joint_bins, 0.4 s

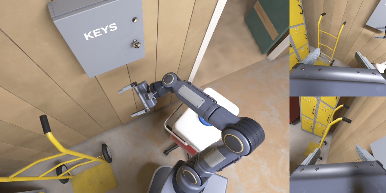R joints 30 -6 -4 103 49 59 48, 449 -340 1212, 73 49 -47, 68 -49 54, 110. L joints 13 -61 -15 127 28 67 126, 217 255 1257, 82 -44 -36, -40 -90 18, 110. Torso joints 540. Camera 242 -100 1970, 18 -36 -92, -93 -36 -4

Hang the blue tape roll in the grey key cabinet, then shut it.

98 112 118 140 131 36 95 255 128 128 128 128 128 128 128 255 128
